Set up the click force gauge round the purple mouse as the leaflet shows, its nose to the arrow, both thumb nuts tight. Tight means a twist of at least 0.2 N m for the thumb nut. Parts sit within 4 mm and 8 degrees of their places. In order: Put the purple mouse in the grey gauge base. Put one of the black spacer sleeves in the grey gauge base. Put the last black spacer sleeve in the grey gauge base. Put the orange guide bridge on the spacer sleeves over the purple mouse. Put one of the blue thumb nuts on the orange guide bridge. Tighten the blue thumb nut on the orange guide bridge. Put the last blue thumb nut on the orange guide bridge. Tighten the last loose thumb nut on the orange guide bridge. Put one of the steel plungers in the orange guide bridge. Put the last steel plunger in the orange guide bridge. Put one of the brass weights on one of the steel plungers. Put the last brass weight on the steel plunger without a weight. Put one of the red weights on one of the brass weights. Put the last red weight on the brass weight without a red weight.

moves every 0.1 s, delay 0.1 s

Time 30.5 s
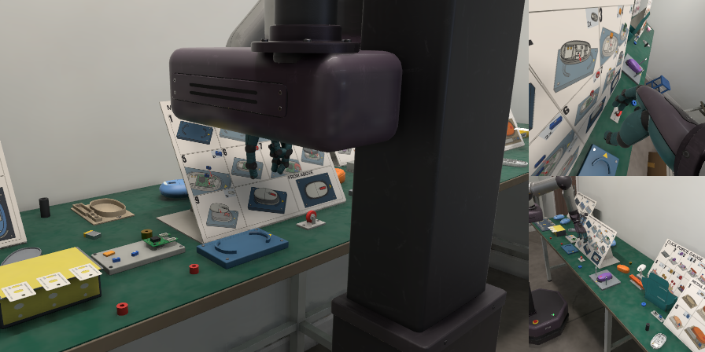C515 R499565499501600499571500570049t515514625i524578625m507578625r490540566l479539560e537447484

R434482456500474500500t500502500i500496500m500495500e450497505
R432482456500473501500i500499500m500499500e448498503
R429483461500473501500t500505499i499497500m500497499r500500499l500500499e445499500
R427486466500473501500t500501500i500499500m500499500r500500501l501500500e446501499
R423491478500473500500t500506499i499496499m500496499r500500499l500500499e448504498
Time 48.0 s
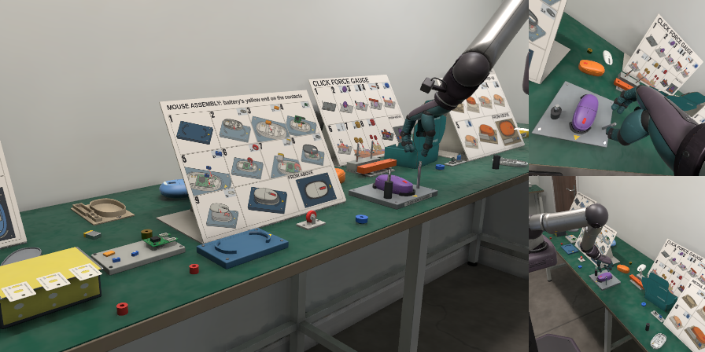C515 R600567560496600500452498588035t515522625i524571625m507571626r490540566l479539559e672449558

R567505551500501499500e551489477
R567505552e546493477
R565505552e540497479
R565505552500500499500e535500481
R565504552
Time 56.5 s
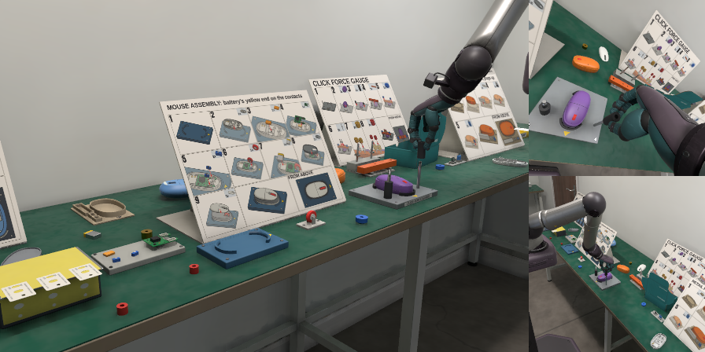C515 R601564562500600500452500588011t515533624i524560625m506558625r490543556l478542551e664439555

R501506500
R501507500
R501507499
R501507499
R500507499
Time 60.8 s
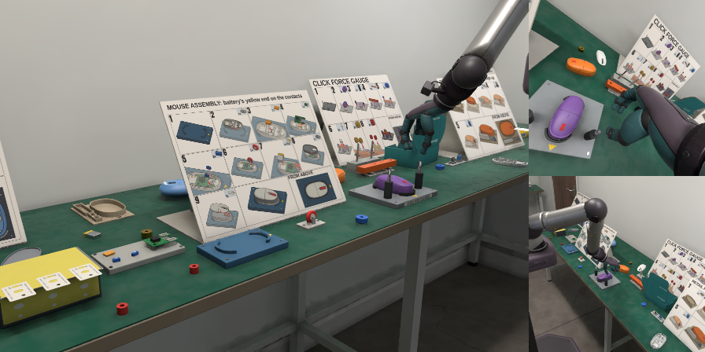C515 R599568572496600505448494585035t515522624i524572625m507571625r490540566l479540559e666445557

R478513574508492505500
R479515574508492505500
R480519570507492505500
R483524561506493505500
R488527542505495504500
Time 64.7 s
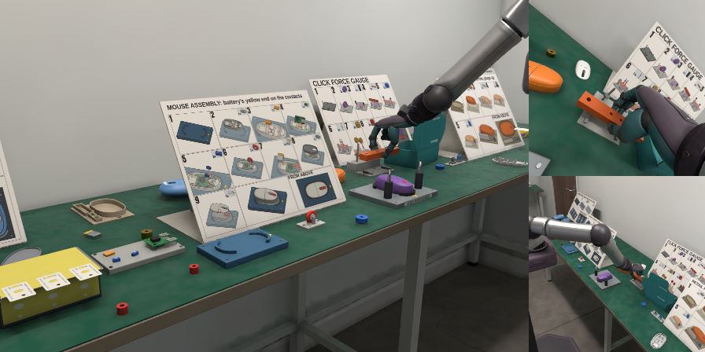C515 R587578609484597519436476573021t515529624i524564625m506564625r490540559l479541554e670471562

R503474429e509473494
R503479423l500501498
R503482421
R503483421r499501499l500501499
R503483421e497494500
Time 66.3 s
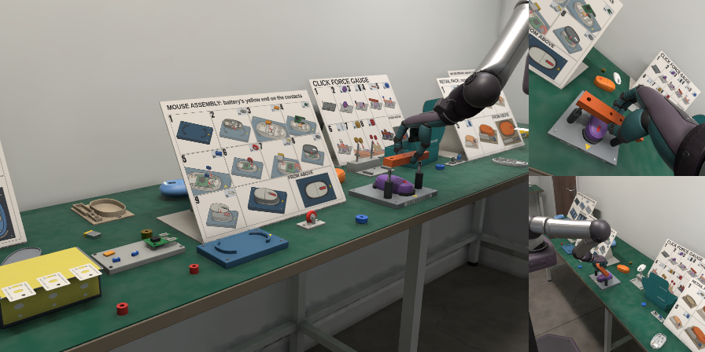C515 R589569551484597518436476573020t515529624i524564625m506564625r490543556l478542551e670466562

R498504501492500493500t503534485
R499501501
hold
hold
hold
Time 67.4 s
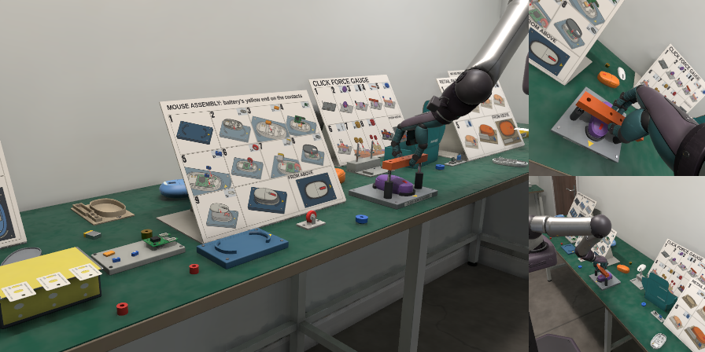C515 R589572551490599511435485574020t515529624i524564625m506565625r490543556l478542551e666463562

R501506499
R501505499
R500503500
hold
hold
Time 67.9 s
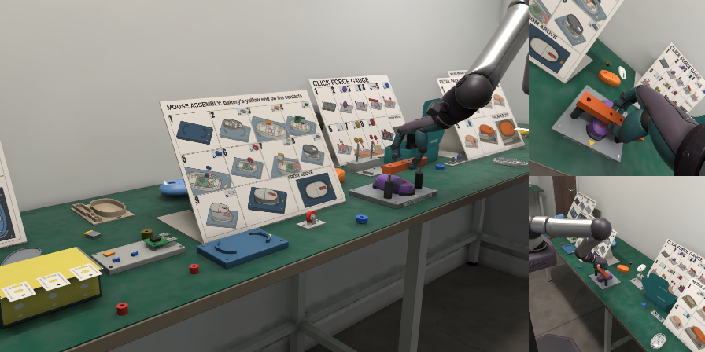C515 R589574551490599512435484574020t515529624i524564625m506564625r490543556l478542551e666466562

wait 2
R501501499500500501500
R501502499
R500503498
R499502497
R500501498
R501500499
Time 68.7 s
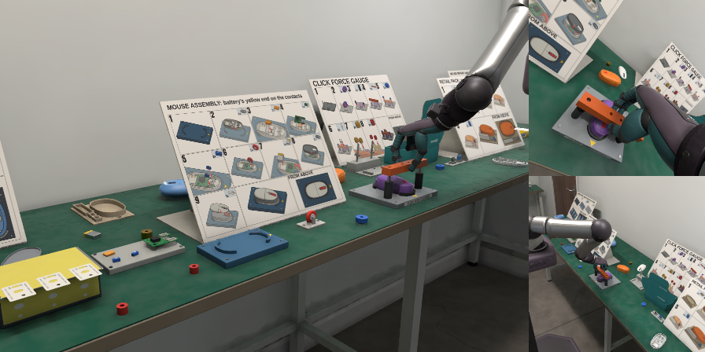C515 R589575551489599512435484574020t515529624i524564625m506565625r490543556l478542551e666467563

R503500501
hold
R502500500
R500499499
R501499498
hold
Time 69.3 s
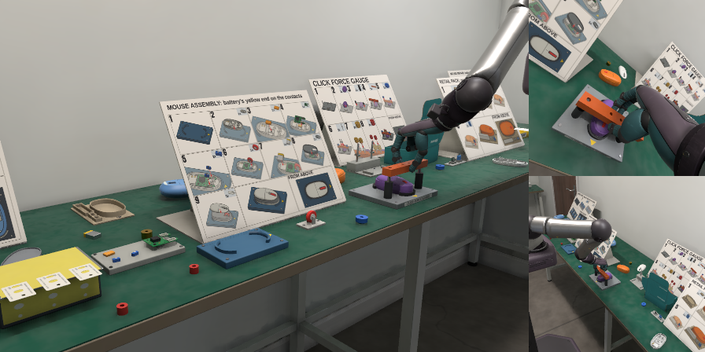C515 R589575551489599512435484574020t515529624i524565625m506565625r490543556l478542551e667467563

hold
R500499499
R499499500
R499499501
R499499500
R500499499
hold
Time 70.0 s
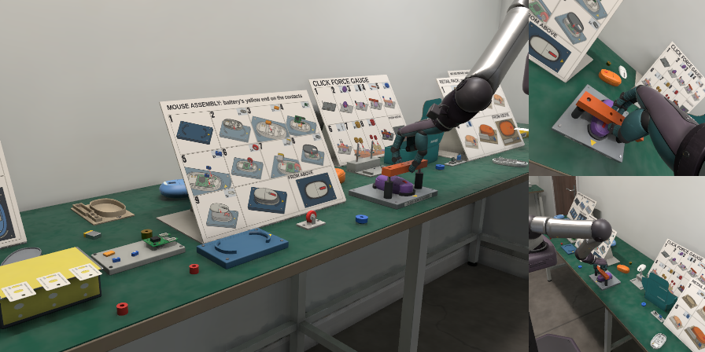C515 R589575551489599512435484574020t515529624i524565625m506565625r490543556l478542551e666467563

R501499499
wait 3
R500500499
R500502499
R500504499
R501506499
R501506499
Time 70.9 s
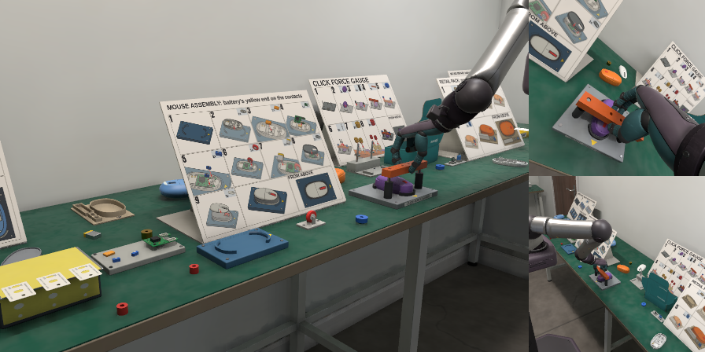C515 R589576551489599512435484574020t515529624i524565625m506565625r490543556l478542551e666468563

R501507499
R500507499e502508501
R500505499
hold
R501500499
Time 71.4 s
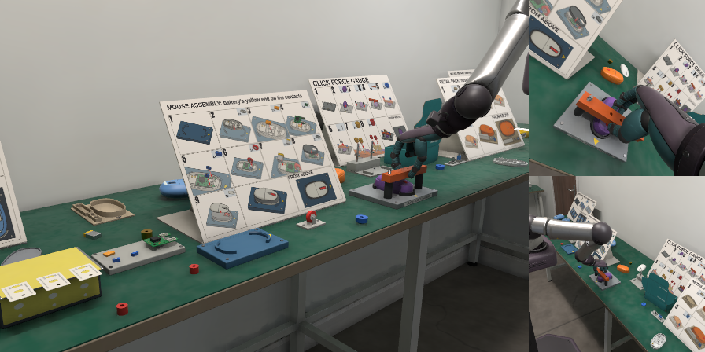C515 R589579551489599512435484574020t515529624i524565625m506565625r490543556l478542551e666471563

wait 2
R501500499t502526490i498487496m500488495
Rt501509498i499496499m500496499
Rt500499500i500501500m500501500
Rt500497500i500503500m500503500
Rt500495500i500505500m500505500
Rt500492500i500508500m500508500r500498504l501498503
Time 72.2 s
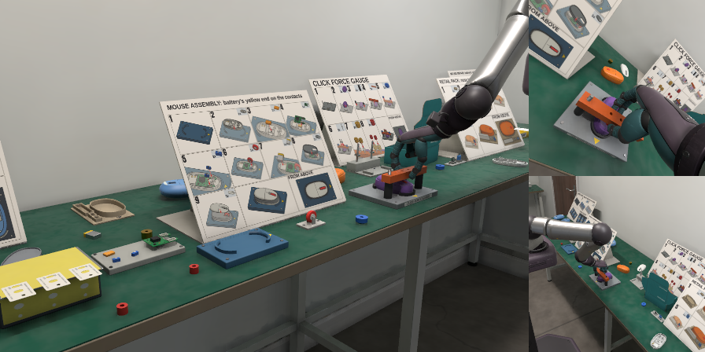C515 R589580551489599512435484574027t515526624i524568625m506568625r490543556l478542551e666472563

Rt500494500i500505500m500505500l500499503
Rt500497500i500501500m500502500r500498507l501498505
R500498499i500499500m500499500r500500504l500499503
R500489499r500500502
R500479499r500500502l500500502
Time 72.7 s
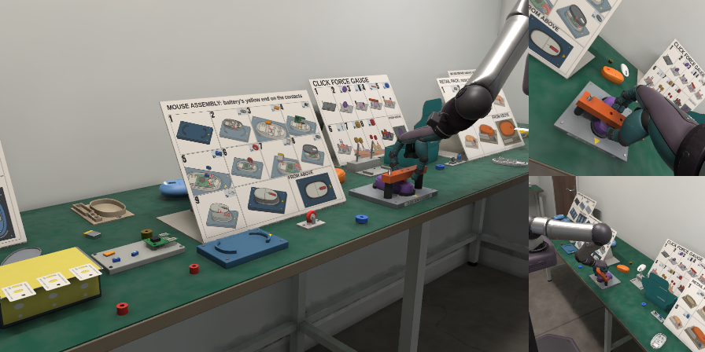C515 R589579551489599512435484574037t514521624i524572625m506573625r490541562l479540556e666472563

R498469498
R496465494499500499500r500500502e498467496
R487471482498501499500r500500502l500500502
R477481469497501498500
R466495455497501497500e447512505
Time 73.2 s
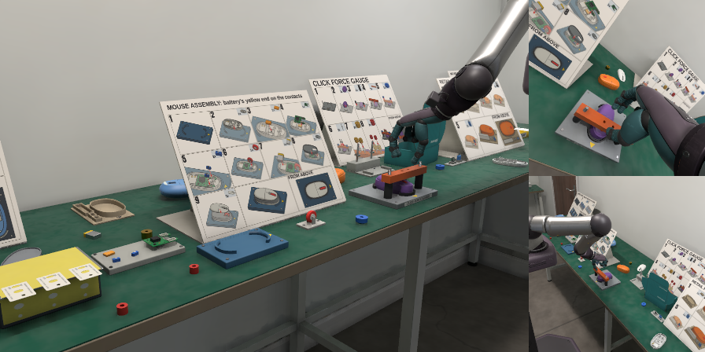C515 R587568548490599510435485575037t514521624i524572625m506572625r490541565l478540559e665462562

R458504445497501496500r500499501e432526504
R453509438496502496500e423536499
R452511436496502496500e420539492
R453514436496502496500e422541485
R455519439496502496500e427542479
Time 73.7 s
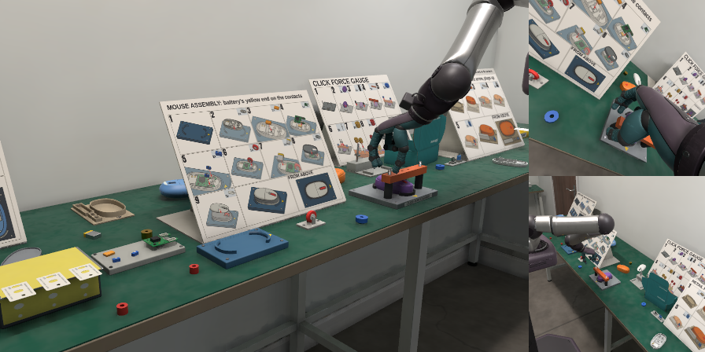C515 R569570525495600505436493577037t514521624i524572625m506572625r490540566l478540559e639471563

R460528447496502496500e437542476
R467535457496501497500e449539475
R479536471497501498500e467533481
R490531484e482526487
R497520494
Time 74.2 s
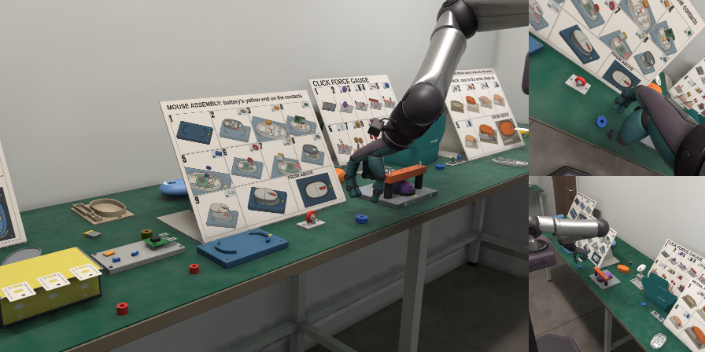C515 R554582506500600500438500578037t514521624i524572625m506572625r490540566l478540559e614487554

hold
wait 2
R501500500500500500500
hold
R501502500t501498500i500503500m500503500
R501506500
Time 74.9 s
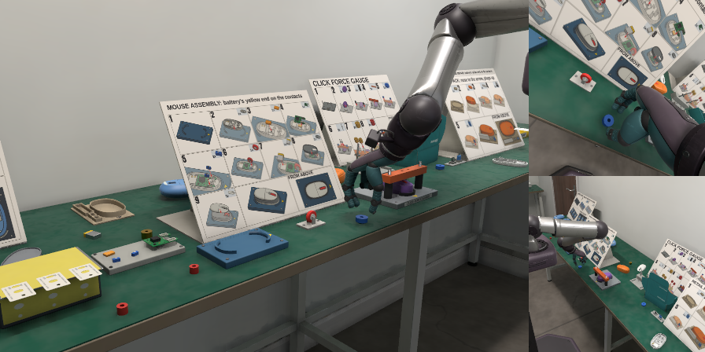C515 R554586506500600500438500579037t514521624i524572625m506572625r490540566l478540559e612491552

R501511500
R501514500t500499500
R502515500
R502513500
R501509500
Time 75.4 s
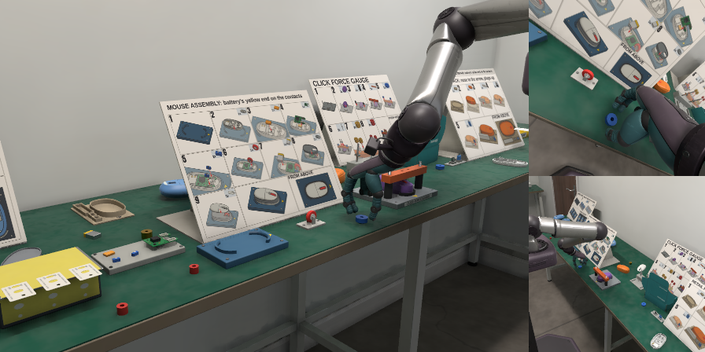C515 R554591506500600500438500579042t515519624i524575625m506575625r490540566l478540559e611494551

hold
hold
hold
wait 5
Rt500505500i500495500m500495500
hold
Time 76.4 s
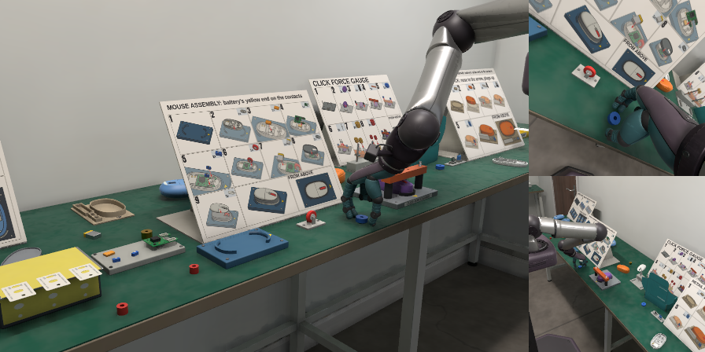C515 R554593506500600500438500579040t515519624i524574625m506574625r490540566l478540559e611495550

Rt500505500i500495500m500495500
Rt500504500i500495500m500495500
Rt500504500i500495500m500495500
Rt500504500i500495500m500495500
Rt500504500i500495500m500495500
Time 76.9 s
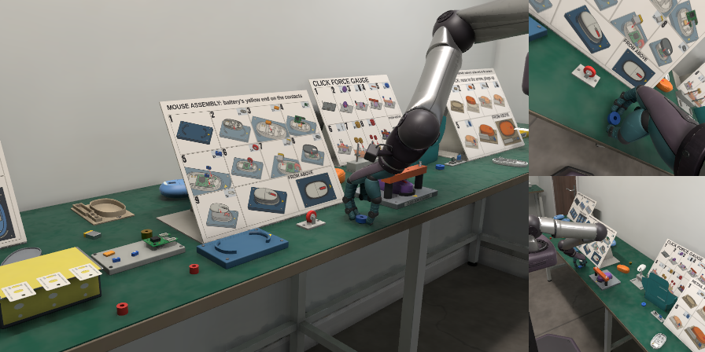C515 R554593506500600500438500579026t515526624i524566625m506566625r490540566l478540559e611495550

Rt500504500i500495500m500495500
Rt499500500i500495500m500499500
Rt500504499i500498499m500498499
R502500500t501512496i499496498m500495497r500501498l501500498
Rt502520494i499493497m500491496r500500497
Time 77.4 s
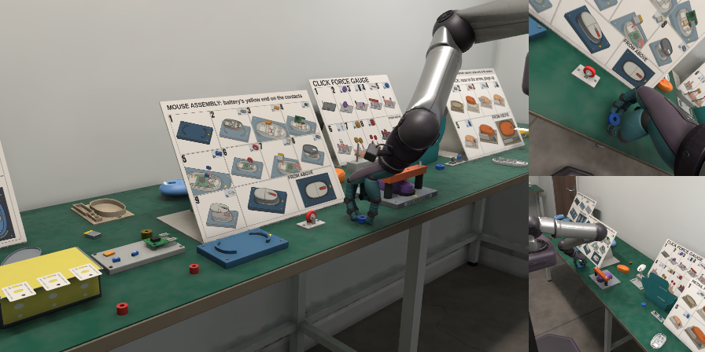C515 R554593506500600500438500579021t515527625i524562625m506563626r490540566l478540559e611495550

R502493500t502521493i498491497m500490496r500500497l501500497
R502483500t502519494r500500497e504492504
R504467504r500500497l500500498e509481509
R508453511500499500500r500500497l500500498e517469514
R516446524r500500497l500501498e531456521
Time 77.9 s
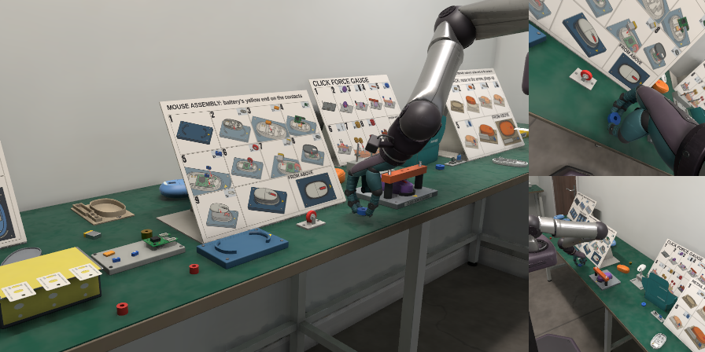C515 R555585507500600500438500578018t516530624i523562625m506563625r490540561l479540555e614490553

R527446540500498500500e550447526
R536453554500498500500r500501497l500501498e567442526
R542462562e579443522
R542472562500498500500e578451513
R539483557500498500500r499501498l500501498e571460506
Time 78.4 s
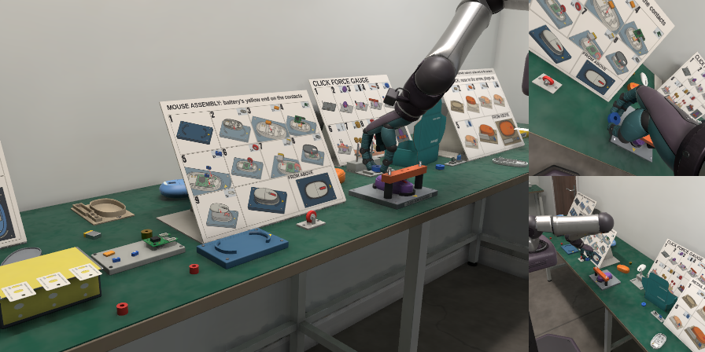C515 R566568525500600500436500577018t516530624i523562625m506563625r490541558l478541553e633472561

R531496545e554477502
R521509530
R511514516r500502499
R505511506
hold
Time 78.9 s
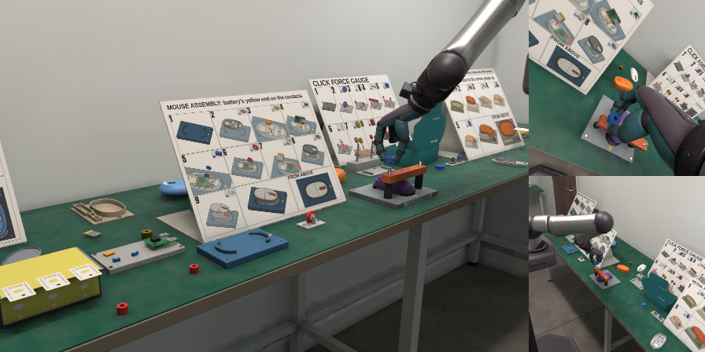C515 R576568540500600500435500576018t516530624i523562625m506563625r490543556l478542551e653464563

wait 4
R500500499
hold
hold
hold
R500501499
R500503498
R500505498
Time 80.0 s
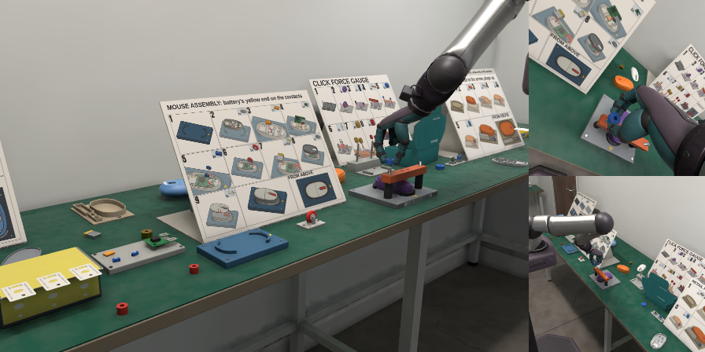C515 R576569540500600500435500576018t516530624i523562625m506563625r490543555l478542551e653464563

R500505499
R500505499
R500505499
R501505499
R501505499
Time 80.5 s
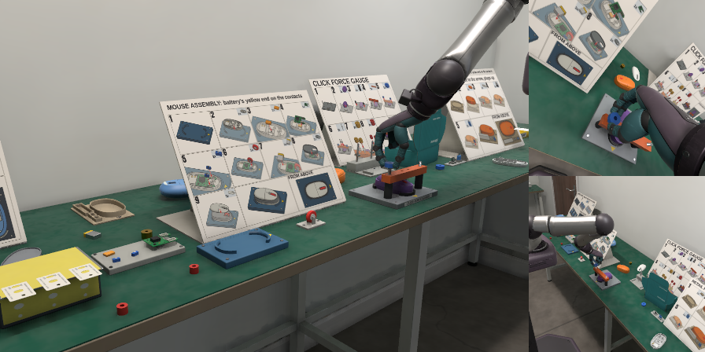C515 R576571540500600500435500576018t516530624i523562625m506563625r490543555l478542551e652467563

R501505499
R501506499
R501505499
hold
hold
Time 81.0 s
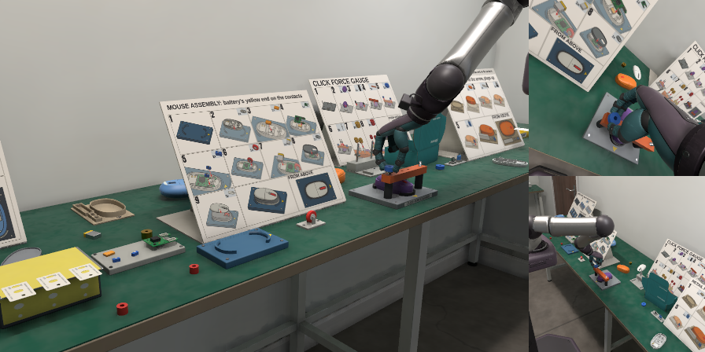C515 R576574540500600500435500576018t516530624i523562625m506563625r490543555l478542551e652468564

R501499499
hold
hold
R500500499
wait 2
Rt501513496i500494498m499492497
Rt500504499i500498499m500498499
Rt500499500i500501500m500501500
Rt500497500i499504500m501504500
Rt500495500i499506500m500506500
R501500499t500488500i500513500m500513500r500499502l500500503
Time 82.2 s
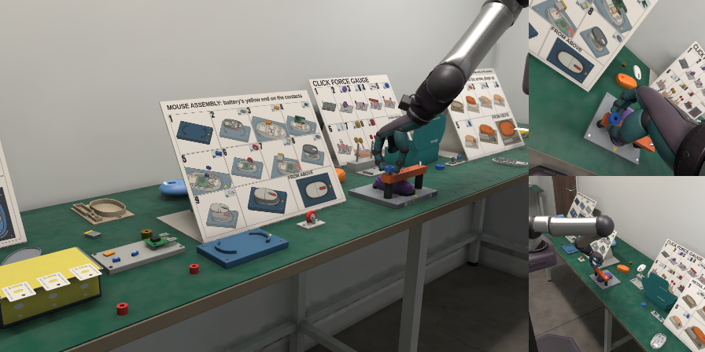C515 R576574540500600500435500576023t515527624i523565625m507566625r490543555l478542551e652468564

Rt500491500i500510500m500510500r500498506l501498505
Rm500506500r500498504l500499503
Ri500502500m500501500r500498506l501498505
Rr500499505
R500500501
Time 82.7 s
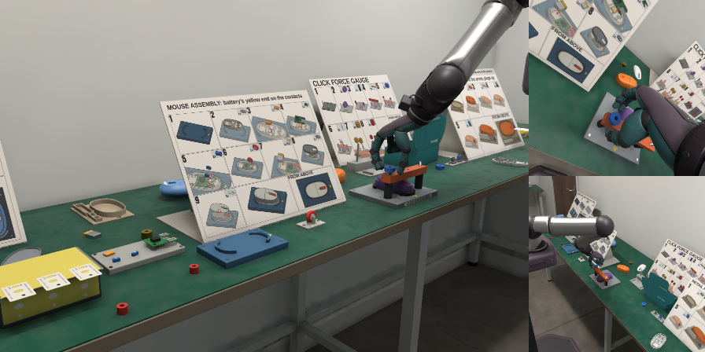C515 R576574540500600500435500576044t515517624i523576625m506577625r490540562l479540557e652468564

R496501506r500500502l500500502
R491502511500499500500r500500501
R485502508500497500500r500500501
R482501503500495500500
R480500504500494500500
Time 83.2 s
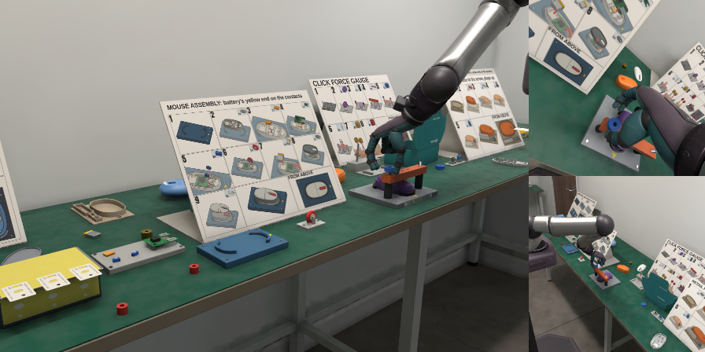C515 R573575542500600500434500575047t515514624i523576625m506577625r490540566l478539559e650468563

R482499509500493500500t501505500e493496499
R488498516500493500500t501508500
R497499520501493501500t499511500
R508499519501493501500t495512500
R517500514501493500500t491510500
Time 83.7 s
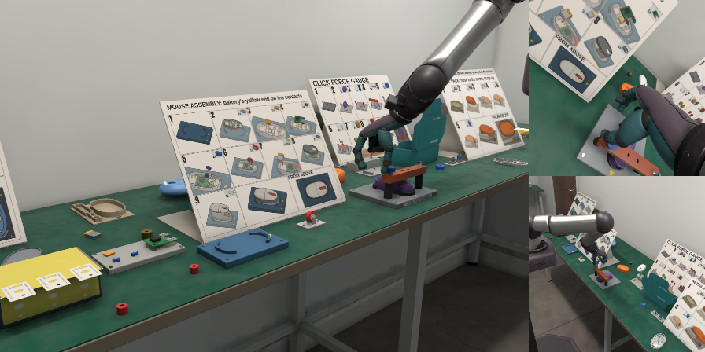C515 R567575546500600499427501568046t524516625i523576625m506577625r490540566l479539560e647466563

R522500505500492500500t489504500
R522501493500492500500t488496500
R515501483500492500500t492492500
R506500477500492500500t496489500e505505501
R495500478500492500500t500490501e495505501
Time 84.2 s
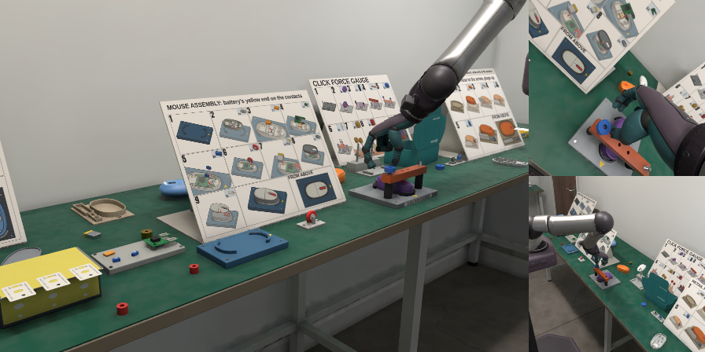C515 R574575546500600500420500560037t509524623i523576625m506577625r490540566l479539560e654463563

R486499482500492500500t504492501
R481499490500493500500t507495501
R479500498500493501500t510500501
R482500508500493501500t512506501
R488499515500493501500t510514501
